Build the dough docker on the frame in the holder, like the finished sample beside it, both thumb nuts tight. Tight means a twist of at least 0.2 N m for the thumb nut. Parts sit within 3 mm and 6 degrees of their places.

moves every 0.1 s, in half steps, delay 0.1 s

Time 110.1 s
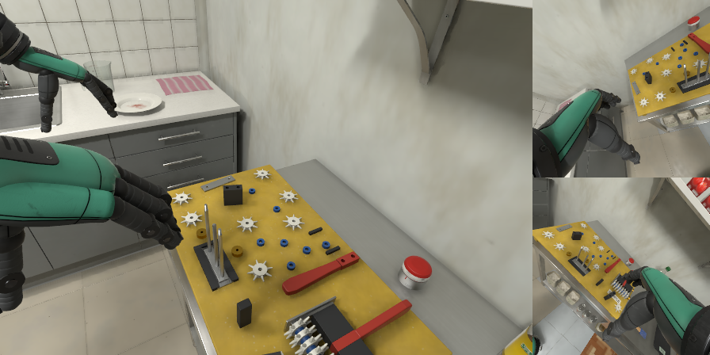C537 R464553291500600500574500568096t515488623i521606624m504606625r487607622l472604602e426556210 L413566382500600500426500432096t515512623i521394624m504394625r487393622l472396602e338575395

hold
R497492499 L499490498
R496474496e487474496 L496474497e497478495
R496460496502500499500e482452491 L496460496502500499500e496464491
R496456497e483442488 L496456496e494458492
R500472500e491454496 L499470498500500500500e497472495
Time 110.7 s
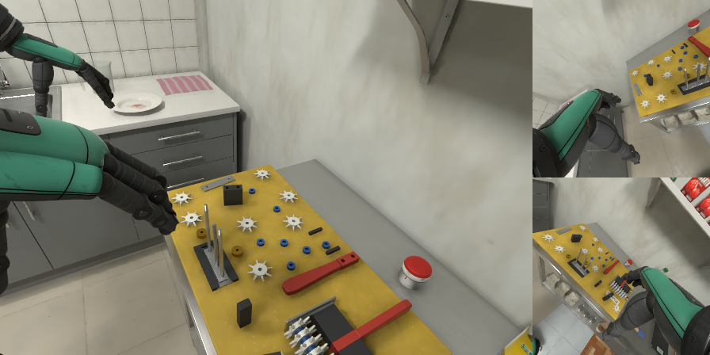C537 R464547290500600501574499568096t515488623i521606624m504606625r487607622l472604602e424551209 L412560382500600501426501432096t515512623i521394624m504394625r487393622l472396602e338570393

R504488504498500501500e496474500 L504490504
hold
L505504506
R501498502
L496496497500500500500
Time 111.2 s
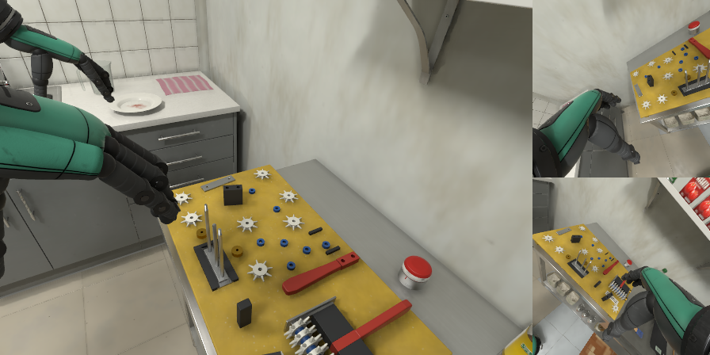C537 R465545291500600500574500568096t515488623i521606624m504606625r487607622l472604602e423544209 L413558383500600500426500432096t515512623i521394624m504394625r487393622l472396602e338567393

hold
L499498498 B502501498
R500500500 B507504495
B514508492
B520512488
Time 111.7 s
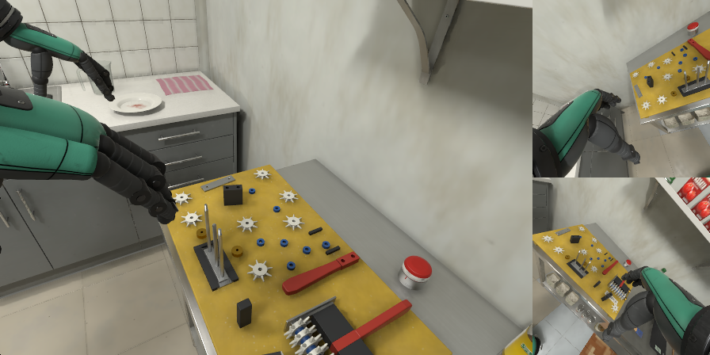C537 R465544290500600500574500567096t515488623i521606624m504606625r487607622l472604602e423544209 L414557383500600500426500433096t515512623i521394624m504394625r487393622l472396602e339566394

B526515484
B530518481
B534520478
B537521476
B540522475
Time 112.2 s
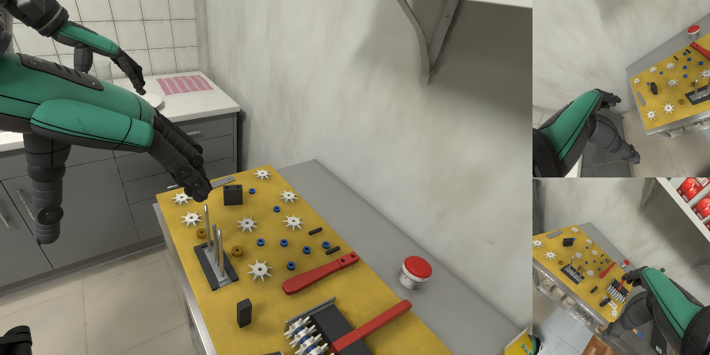C537 R471544300500600500579500562096t515488623i521606624m504606625r487607622l472604602e423544220 L426558395500600500421500438096t515512623i521394624m504394625r487393622l472396602e351567409

B542523474
B542524474
B540523475
B538522476
B536520478
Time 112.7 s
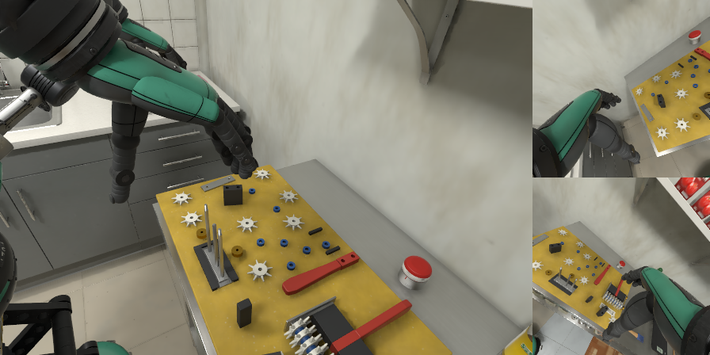C537 R481544311500600500584500554096t515488623i521606624m504606625r487607622l472604602e426544236 L445558411500600500416500446096t515512623i521394624m504394625r487393622l472396602e371566431

B532518480
B527515483
B521512486
B515509490
B509505494
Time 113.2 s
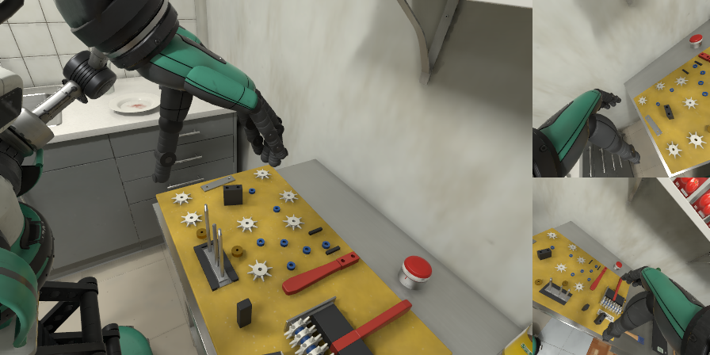C537 R488545318500600500587500549096t515488623i521606624m504606625r487607622l472604602e428544247 L459558419500600500413500451096t515512623i521394624m504394625r487393622l472396602e387566445

hold
hold
hold
hold
hold
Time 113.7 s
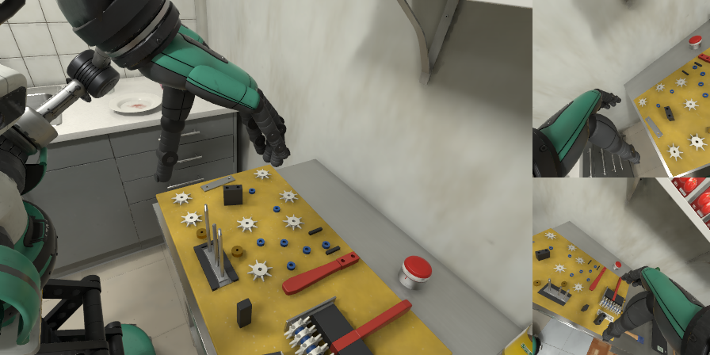C537 R488544318500600500588500548096t515488623i521606624m504606625r487607622l472604602e429544248 L460558419500600500412500452096t515512623i521394624m504394625r487393622l472396602e390566447

hold
hold
hold
hold
Li499500500m500513500r500505501
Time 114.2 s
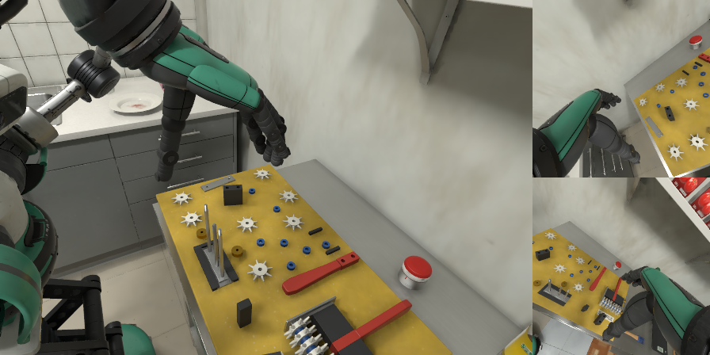C537 R488544318500600500588500548096t515488623i521606624m504606625r487607622l472604602e429544248 L460558419500600500412500452096t515512623i521394624m504394625r487393622l472396602e390566447

Li496500500m500539491r500528499l501515506
Li495500500m501556468r501559478l505546502
Li496500500m502544454r502557452l507562477
Lm502520462r503531449l505544453
Ll502515461
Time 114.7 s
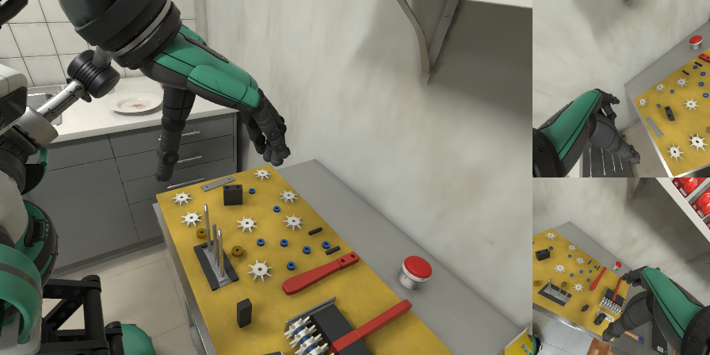C537 R488544318500600500588500548096t515488623i521606624m504606625r487607622l472604602e429544248 L460558419500600500412500452072t515512623i516395624m505455586r490459586l478456592e390566447

Lm500501494l500500480
hold
L505504502t500496501i499509501m500500499r500500499l501500497
L518518509t500490501i499515501e494502505
L534538519497496499500t500488501i500515496e485500510
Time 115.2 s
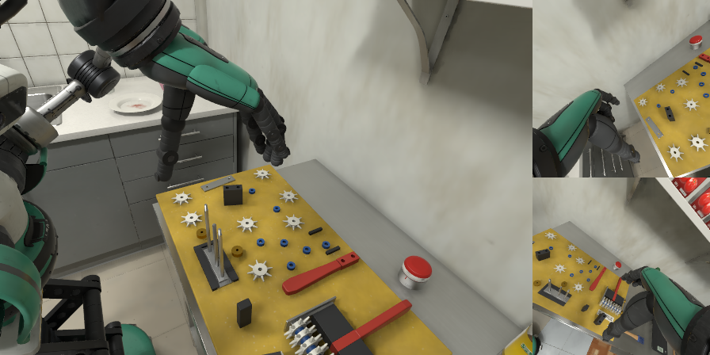C537 R488544318500600500588500548096t515488623i521606624m504606625r487607622l472604602e429544248 L461558420500600500412500452066t515510624i515401625m506456574r490460567l478461560e390567447

L547564528494490496500t500489500i500513489e479508517
L555586533490484494500t500490494i501512483
L559598533488478490500t500488487i500504492
L562606529487474488500t501489484i501503494
L561608528485470488500t499496491
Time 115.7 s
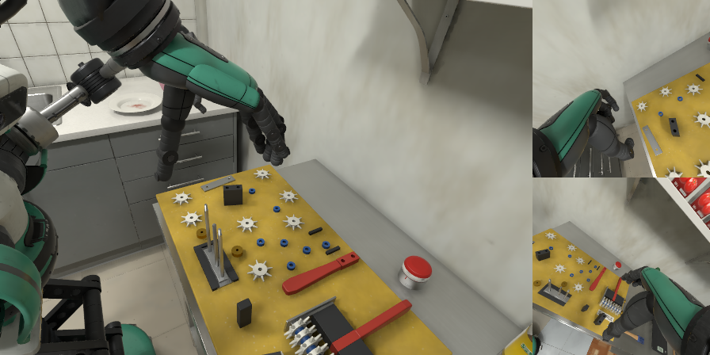C537 R488544318500600500588500548096t515488623i521606624m504606625r487607622l472604602e429544248 L475579427505600493420500441035t516489615i515420610m506456574r490460566l479461560e388572451

L558610527485470488500t500498497i500501500e505552511
L557610529486468485500t500493499i501506499m500500498r500500498l500500499e506556508
L556610532487468484500t500499500i500500499m500501500r501500500l501500500e511564504
L556612532489470483500t500494499i501506497m500500499r500500499l500500499e512564501
L556608530492472484500t500502498i499497500m500500501r500500501l500500501e510554497
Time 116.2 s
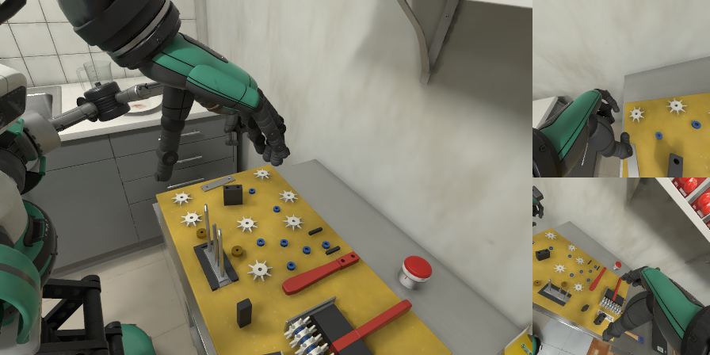C537 R488544318500600500588500548096t515488623i521606624m504606625r487607622l472604602e429544248 L491608434520597484439499421027t516483609i516425607m506457574r490460566l479461559e390588453

L549598527493476486500
L542582521494482487500
L528562515496488491500i500499500
L516542510
L510524506501496497500
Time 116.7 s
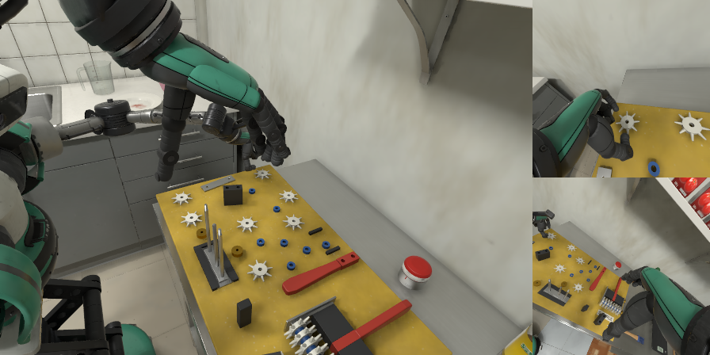C537 R488544318500600500588500548096t515488623i521606624m504606625r487607622l472604602e429544248 L502630440532593482453499412029t516484607i516423608m506457574r490460566l478461560e393600452

L504512503
hold
L500500500
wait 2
L510520502
L519540502
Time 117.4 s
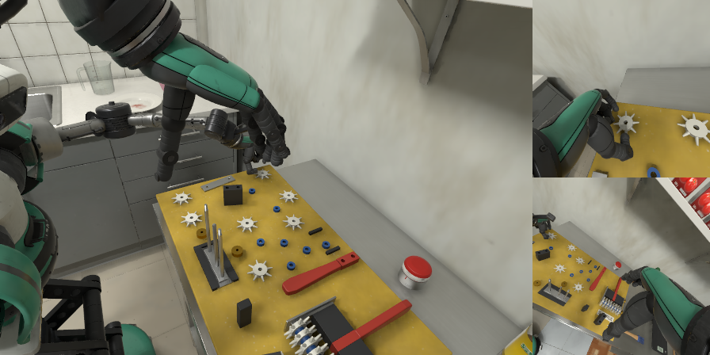C537 R488544318500600500588500548096t515488623i521606624m504606625r487607622l472604602e429544248 L503632441533593483454500411029t516484607i516423608m506457574r490460566l478461560e394601451

L514540502
L505524502t500498500i500503500
L500514500t501495499i501505500e498500501
L500510500500498500500i501505500
L500506500500500500500t501495500i501505500
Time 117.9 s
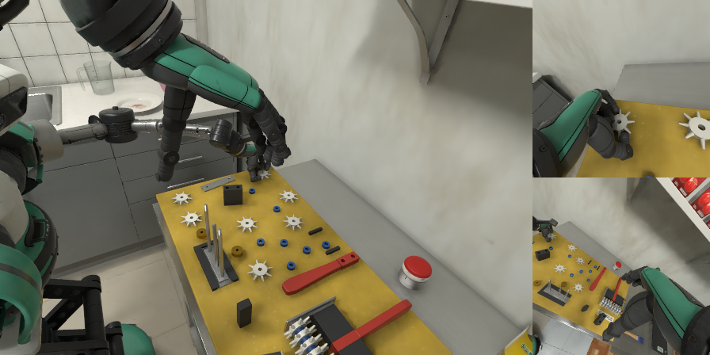C537 R488544318500600500588500548096t515488623i521606624m504606625r487607622l472604602e429544248 L506640441533593483454500411026t516482607i516425608m506457574r490460566l478461560e395604450

Li500505500
L501504502i500505500
L499504503500498500500i500505500
L499504503500500500500t499500500i500501500l501500499
L500504500t499497499i501503498m500500498r500500497l501500498
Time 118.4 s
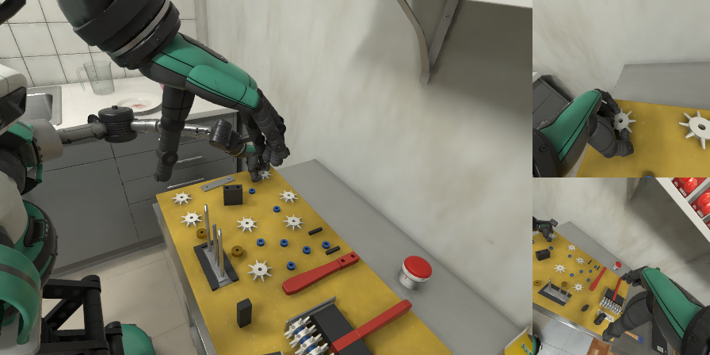C537 R488544318500600500588500548096t515488623i521606624m504606625r487607622l472604602e429544248 L505640441534593483454500411020t518479606i517432608m506457574r490460566l478461560e395604450

Lt499494498i501506497m500500497l501500497
L500504500500498500500m500500497r500500497
Lt499493498i501508498m500500497r500500497l501500497
L500502500500502500500m500500497r500500497
L500496500i501509498m500500497r500500497l500500498
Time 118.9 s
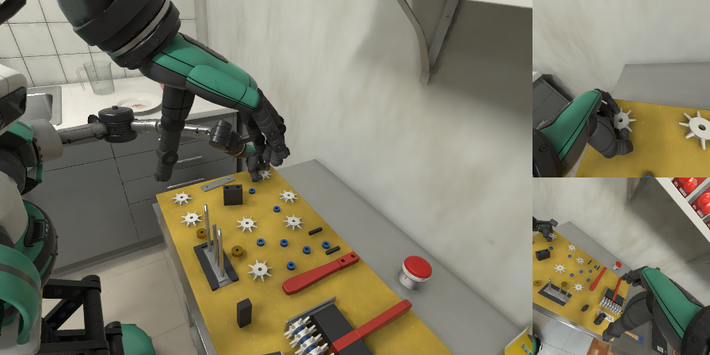C537 R488544318500600500588500548096t515488623i521606624m504606625r487607622l472604602e429544248 L505640441534593483455500411017t518476606i517433607m506456571r490460562l479461557e395604450

L499486498500500500500t500493498m500500497r500500497l500500498
L495464487t500494498m500500497l500500498
L489444470501500502500t500497499i501505499m500500497r500499497l500499498
L477434446499504503500i501504499r500499499
L469436426499506503500m500499499r500498499l500499499e504470498
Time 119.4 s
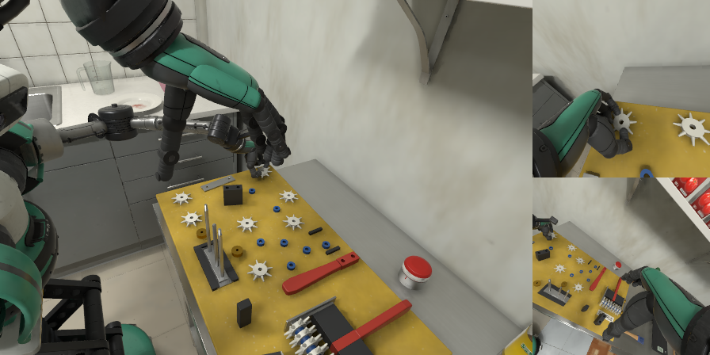C537 R488544318500600500588500548096t515488623i521606624m504606625r487607622l472604602e429544248 L504633438533593483454500411015t517475607i517435608m506456566r490460558l479460553e396602450

L466438410500508504500t500497498i501506497m500499499l500499499e508468494
L465440404499510507500t500496498i501507497m500499499r499499499e516468487
L463444400497512508500t500495498i501508497r499499499l500499499e520472486
L463444400499514507500i501508496m500500499
L463450400499514507500t499493497i501509496r500499499
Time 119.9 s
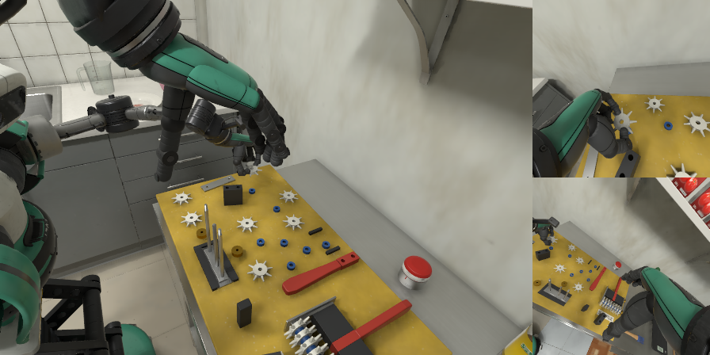C537 R488544318500600500588500548096t515488623i521606624m504606625r487607622l472604602e429544248 L495617415528594480448497415015t518474607i518434608m506455564r490458557l478459551e398594448

L462454398497514508500t500493497
L460456395497514508500
L459456393500512509500e533466459
L460456395499512507500e528446457
L461460396499512507500e519430457
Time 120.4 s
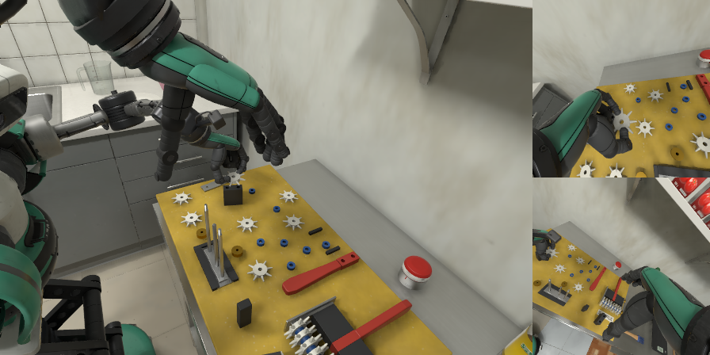C537 R488544318500600500588500548096t515488623i521606624m504606625r487607622l472604602e429544248 L485605388520595476438493422015t518474607i517434608m506455563r490457556l478458551e406587440

L465470404499510507500e511422456
L469478412500508504500e503420456
L476490434499506503500e500440464
L483494457e500468478
L491502478e504492487
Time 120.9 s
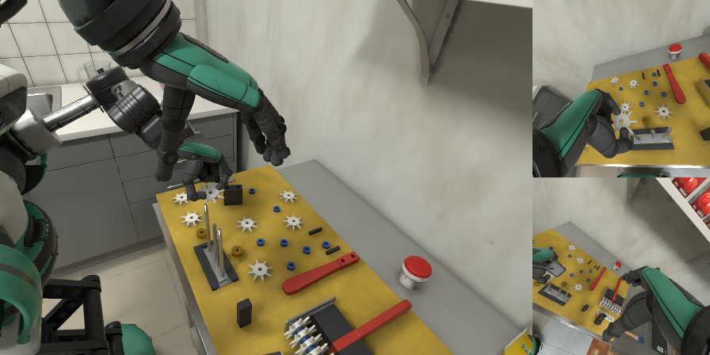C537 R488544318500600500588500548096t515488623i521606624m504606625r487607622l472604602e429544248 L476598364514596475432491427015t518474607i517434608m506455563r490457556l478458551e408569429

L496502491t499496497i501507497e502496495
L498500496t499498498i501505498e503500496
Lm500500501r500500501l501500501e500500500
L500502500501502502500
L501498502m500500502l501501501
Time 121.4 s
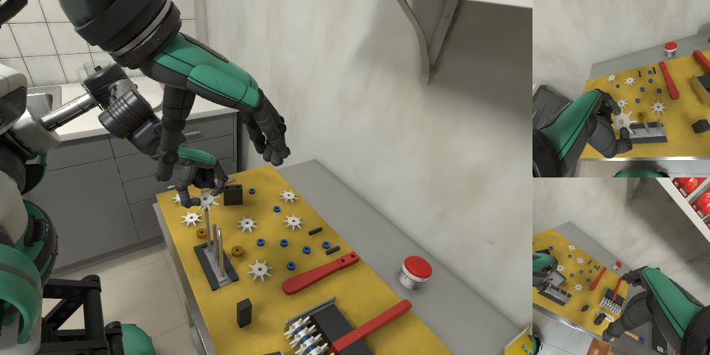C537 R488545318500600500588500548096t515488623i521606624m504606625r487607622l472604602e429544248 L475599361513596475432490427015t518474607i517434608m506455563r490457556l478458551e409568427

hold
L498500501497500499500
L496500502492500497500
L496502504488500495500
L496504502491500496500
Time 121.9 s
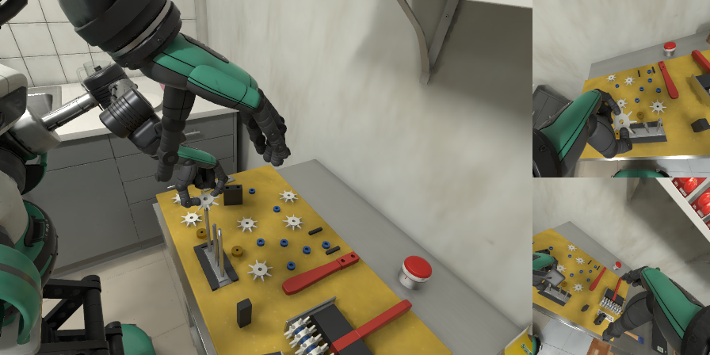C537 R488544318500600500588500548096t515488623i521606624m504606625r487607622l472604602e429544248 L475599361513595473432489428015t518474607i517434608m506455565r490457557l479459552e408568428

L498504501
L499506498
L500508500
L500510500
L498512501
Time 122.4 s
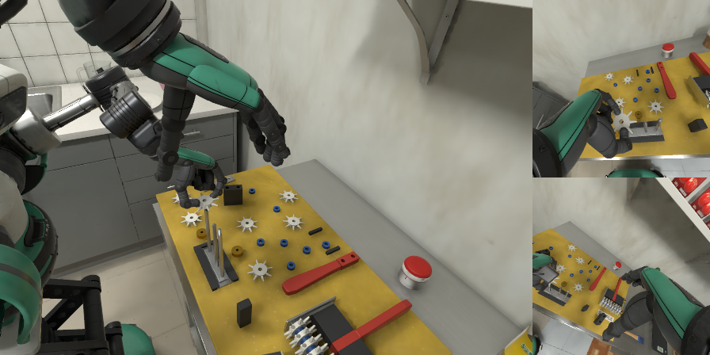C537 R488544318500600500588500548096t515488623i521606624m504606625r487607622l472604602e429544248 L474601361515594469431487428015t518474607i517434608m506455565r490457557l479459552e408570431

L498512501
L500512500
L500512500
L500512500
L500512500
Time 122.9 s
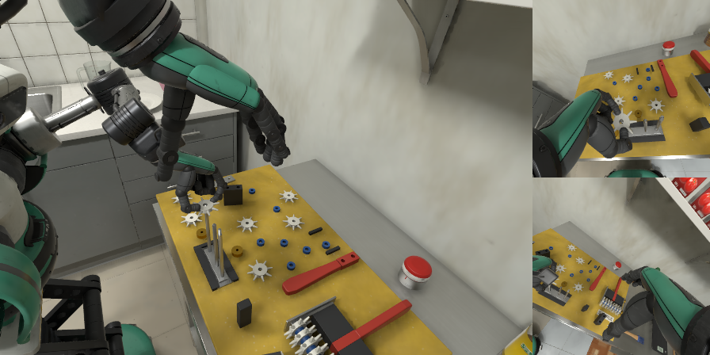C537 R488544318500600500588500548096t515488623i521606624m504606625r487607622l472604602e429544248 L474604361515594469431487428015t518474607i517434608m506455565r490457557l479459552e408571431

L500512500
L500510500
L500506500
hold
hold
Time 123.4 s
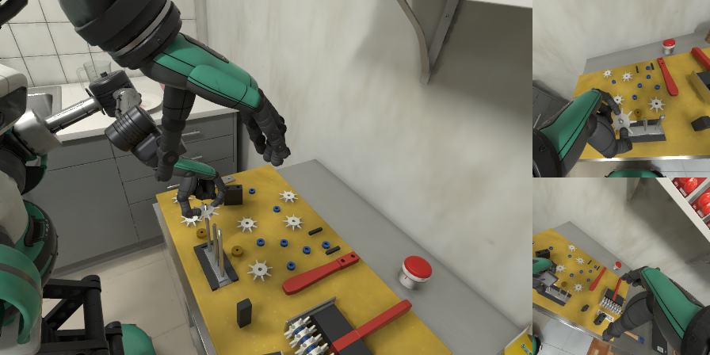C537 R488544318500600500588500548096t515488623i521606624m504606625r487607622l472604602e429544248 L474607361515594469431487428015t518474607i517434608m506455565r490457557l479459552e408573432

hold
L498514501500498500500
L498532501
L500558500500496500500
L500580500e506526504
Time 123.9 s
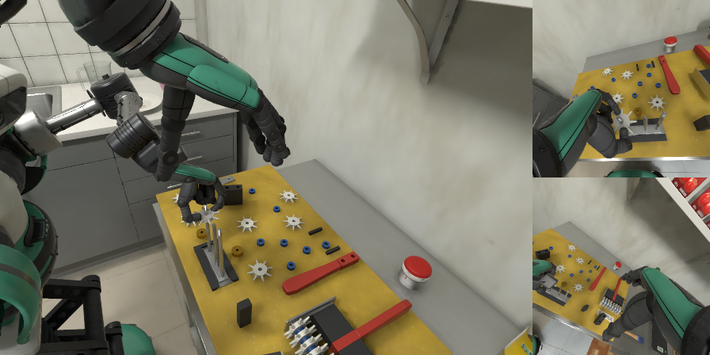C537 R488544318500600500588500548096t515488623i521606624m504606625r487607622l472604602e429544248 L474611361515594469432487428015t518474607i517434608m506455565r490457557l479459552e409574432

L498596501500496500500
L498600501500494500500
L498580501500494500500t499498498r500500501
L497552499t499497498
L497526499500498500500t499498498
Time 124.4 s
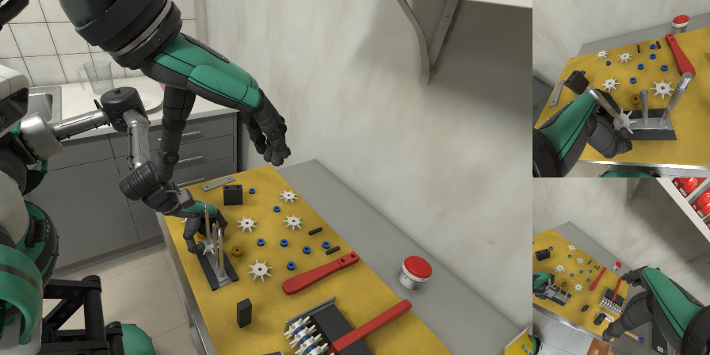C537 R488544318500600500588500548096t515488623i521606624m504606625r487607622l472604602e429545249 L474634362516594470435487425015t517474607i518434608m506455565r490458558l479459552e411584433

L498514501
L500506500
hold
hold
hold
Lt499499499i500503499
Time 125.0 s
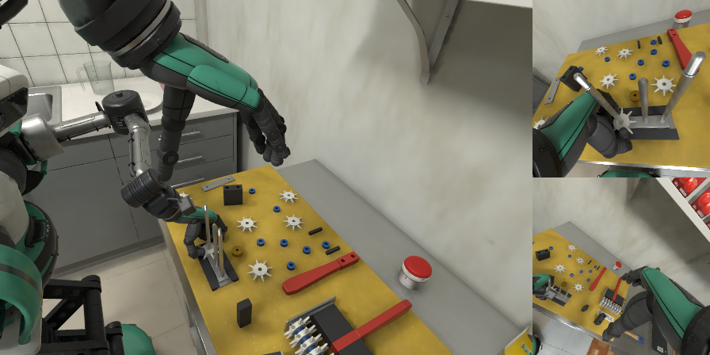C537 R488544318500600500588500548096t515488623i521606624m504606625r487607622l472604602e429545249 L474637361517594470436487424015t517474606i518434608m506455565r490458558l479459552e411586433

Lt500501500i500501500
Li500499500
L500496500t500502500i500498500
L497486499t500502500i500497500
L497474504t500503500i500497500
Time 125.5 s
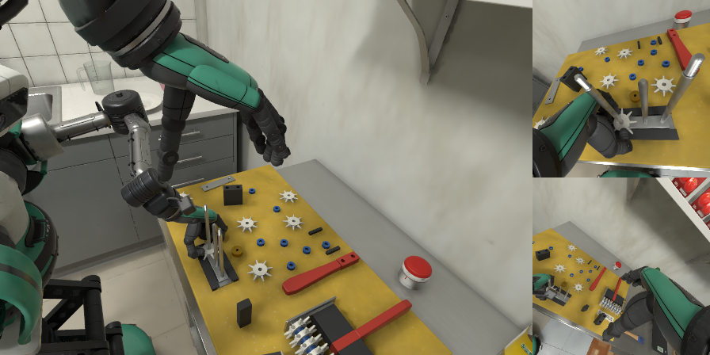C537 R488544318500600500588500548096t515488623i521606624m504606625r487607622l472604602e429545248 L474636361516594470436487424017t517476606i517432608m506455565r490458558l479459552e411586433

L494466528502504499500t498507500i499490499m500501503r500501502l500501502e479482524
L492462555501508497500t499505500m500501505r500502503l500501503e459482548
L498452581502516495500i499495499m500500506r500501503e439484566
L511444597503526492500t500497500i500504500m500500506r500501506l500501506e427492573
L529440606503532487500t500495500e422500568
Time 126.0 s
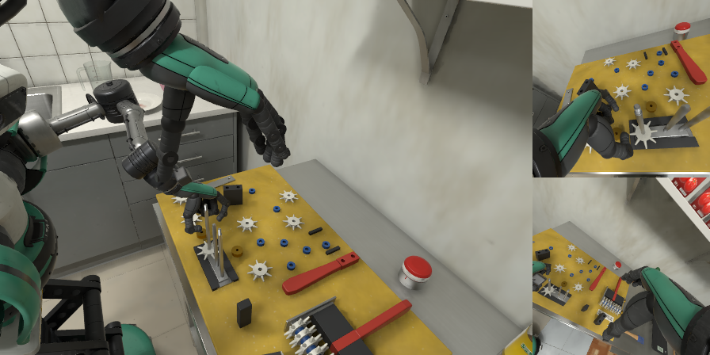C537 R488544318500600500588500548096t515488623i521606624m504606625r487607622l472604602e429544248 L474626374517594470429490430028t516482606i516423607m506456571r490459561l479460555e404582441

L540442610504534487500t501496500i501505500e426504557
L546452613503532487500t501497500i501504500e434510547
L551468615502526490500i500503500e448518535
L551496615501514493500i500502500e467524523
L548522608t500502500e482524513
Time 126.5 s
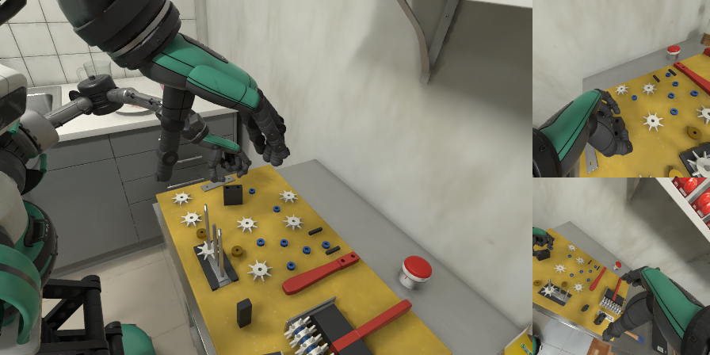C537 R488544318500600500588500548096t515488623i521606624m504606625r487607622l472604602e429544248 L485614403517593467413499451018t517477607i517430608m506456574r490460566l478461560e386584455

L537556582t500497499i501504499m500500499r500500499l501500499e493532508
L526574552t500499500i500501500m500500501r500500501e496530504
L513574525t500497499i500503499m500501500r500500499l500500499
L505556511t500500501i499498500m500500501r500500501l500500501
L502536504
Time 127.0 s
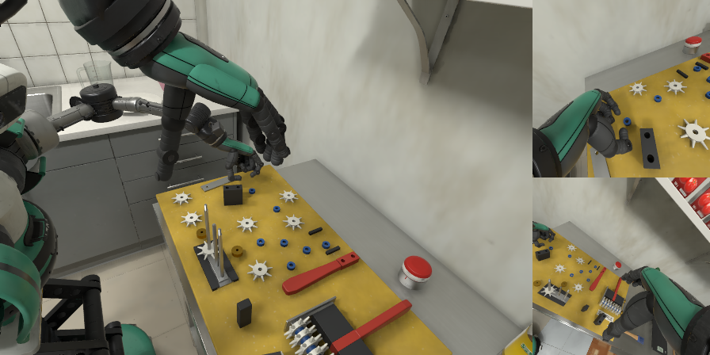C537 R488544318500600500588500548096t515488623i521606624m504606625r487607622l472604602e429544248 L493629420518593467412500452015t517475606i517433607m506457574r490460566l479461559e384591457

L500518500i500498501
hold
L499502498t500500499l500500499
hold
L500500500
L503502501
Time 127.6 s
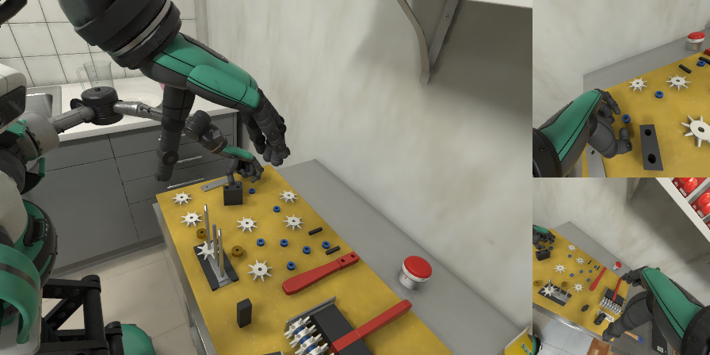C537 R488544318500600500588500548096t515488623i521606624m504606625r487607622l472604602e429544248 L493633420518593467412500452016t517475606i517431608m506456575r490460567l479461560e383593458

L517518498
L529532495
L523532493
L510522497t500498500i500503500
L500514500t500495500i500505500
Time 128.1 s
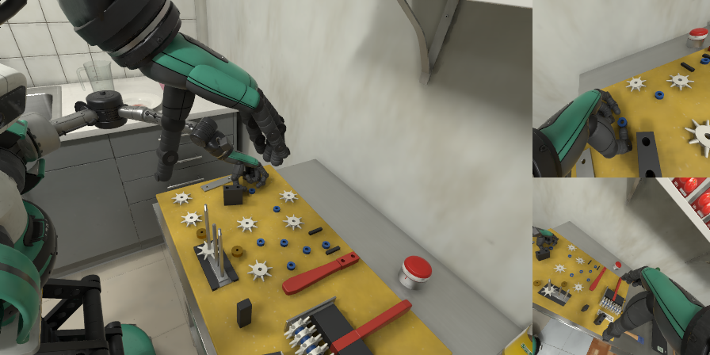C537 R488544318500600500588500548096t515488623i521606624m504606625r487607622l472604602e429544248 L497638419518593467412500452016t517475606i517431608m506456575r490460567l479461559e387595456

L498508501i500505500
Li501505500
Li500505500
Lt500498500i500505500
Lt500500501i500501500
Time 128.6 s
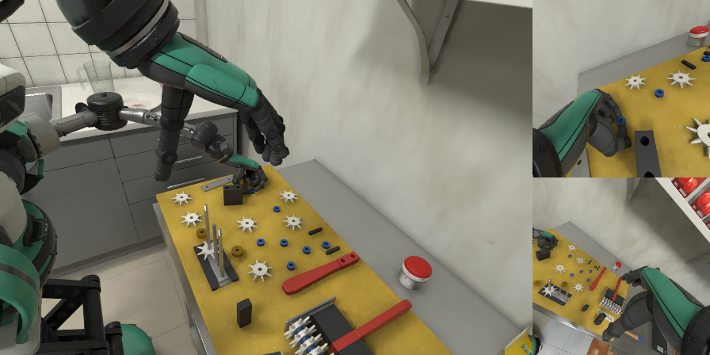C537 R488544318500600500588500548096t515488623i521606624m504606625r487607622l472604602e429544248 L497640419518593467412500452008t517470606i518438608m506456575r490460567l479461559e387596456

Lt500499500i500501499m500500499r500500499
L499504498t501497499i501503498m500500497r500500497l500499498
Lt500496498i501505497l501500497
Lm500500497r500500497l501499497
L500496500t500495498i501507498m500500497r500500497l501499498
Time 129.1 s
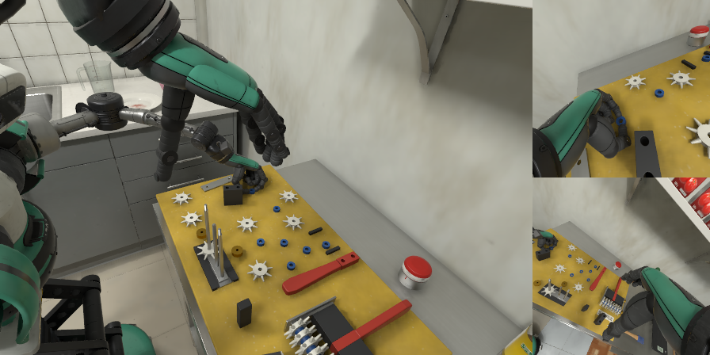C537 R488544318500600500588500548096t515488623i521606624m504606625r487607622l472604602e429544248 L497640419518593467412500452006t518469606i518439607m506456572r490460564l479461557e387596456

L497484499m500500497r500500497l500500498
L484460499t500497499i501506498m500500497r500500497l500500498
L462440497t500499499i501504498m500500497r500500497l500500498e470472515
L438428493m500500497r500499498l500499498e454464521
L419426490m500499498
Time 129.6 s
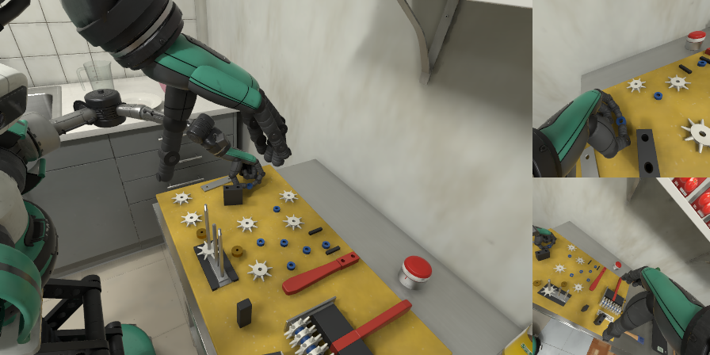C537 R489544318500600500588500548096t515488623i521606624m504606625r487607622l472604602e429544248 L494633419518593467413500452005t517468606i518439608m506456567r490460560l479460554e384593457

L406424482t500498499i500505498m500499498r499499499l500499499
L402424475t500497498m500499498r499499498l500499499
L407422462i501506497
L416422448t500496498i501507497m500500499r500499498l500500499e464464505
L434424430m500500499r500499499l500500499
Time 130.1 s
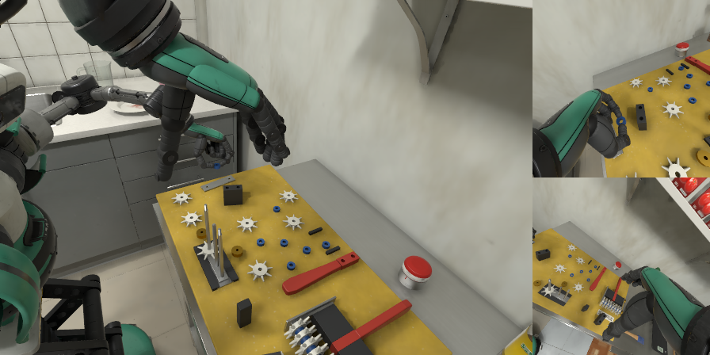C537 R488544318500600500588500548096t515488623i521606624m504606625r487607622l472604602e429544248 L471613413519593467413501451006t517468606i518439608m506455564r490458557l478458552e369586462

L456430412
L485440395t501496498r500499499
L510454385e585448455
L532470381e595450443
L542488383e596460434
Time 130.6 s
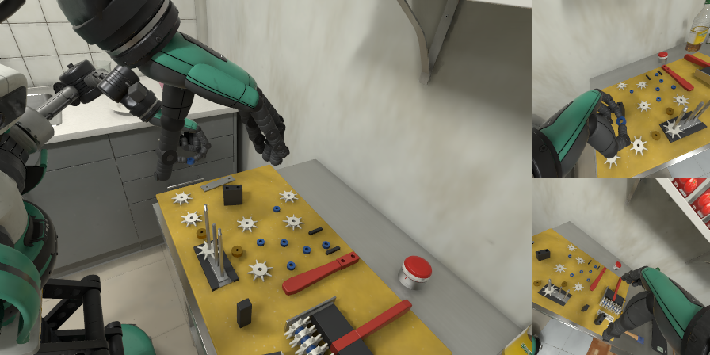C537 R488544318500600500588500548096t515488623i521606624m504606625r487607622l472604602e429544248 L462596390519593467413500451006t518468606i518439608m506455563r490457556l478458551e378574457

L545506394e586474434
L543520411e570486440
L535522435
L525520456
L515514477
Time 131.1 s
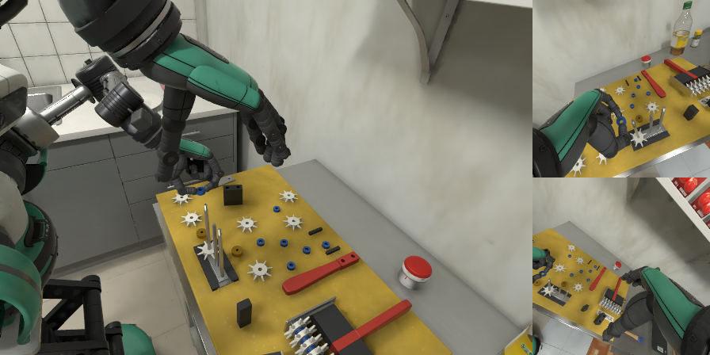C537 R488545318500600500588500548096t515488623i521606624m504606625r487607622l472604602e429544248 L472598364518593468413500452006t518468606i518439608m506455563r490457556l478458551e398568441

L508508489t500498498i501505497
L503502496t500500499i501504498m500500501r500500501l501500501
Lm500501502r500501502l501501502
Lm500501503r500501502
Li500503498r500501502l500501502
